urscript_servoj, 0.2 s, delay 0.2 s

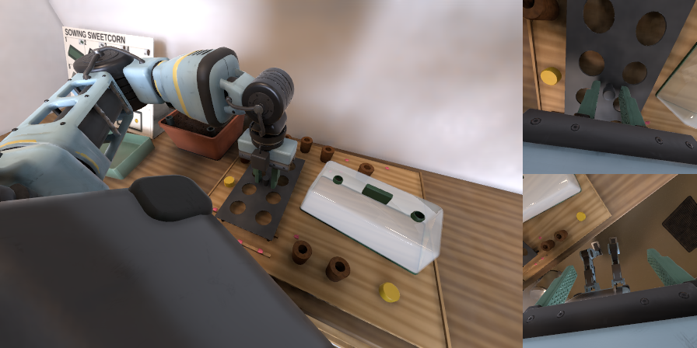R joints 138 32 -59 120 -56 115 -81, 339 -137 271, 0 0 -100, 0 -100 0, 110. L joints 127 62 -90 128 -86 92 -93, 412 263 56, 0 0 -100, 37 -93 0, 30. Torso joints 327. Base. Head 46 48. Camera 195 57 406, 47 48 -74, 72 -70 0
servoj([2.4030, 0.5610, -1.0226, 2.0928, -0.9800, 2.0139, -1.4075]) # right
rq_move(0) # right
servoj([2.2116, 1.0793, -1.5735, 2.2284, -1.5006, 1.6006, -1.6152]) # left
rq_move(184) # left
set_torso([0.327])
set_base([0.000, 0.000, 0.0000])
set_head([0.7984, 0.8311])

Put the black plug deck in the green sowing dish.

servoj([2.2098, 1.0794, -1.5743, 2.2292, -1.5030, 1.5990, -1.6147]) # left
rq_move(254) # left
set_base([0.000, 0.000, -0.0002])
